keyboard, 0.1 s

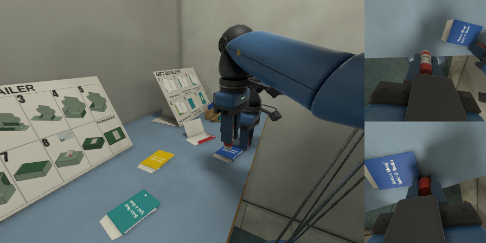R 233 301 554, 0 100 -1, 67 1 74, 26. L 124 195 403, 2 100 3, 67 -4 74, 24. Base. Camera 321, -1 35 94, 100 2 0

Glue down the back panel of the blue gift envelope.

R> x26 L> x24
